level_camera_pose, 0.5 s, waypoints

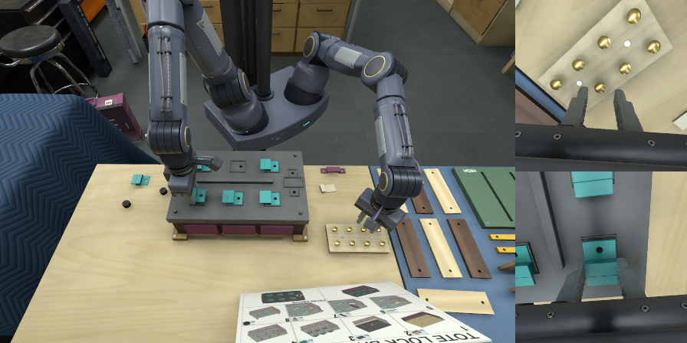R -186 610 373, 0 100 0, -2 0 -100, 39. L 315 708 323, 0 100 0, -69 0 72, 33. Base. Camera 770, -1 81 59, 100 1 0
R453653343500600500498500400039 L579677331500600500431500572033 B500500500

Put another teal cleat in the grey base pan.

R453656343500600500498500400029
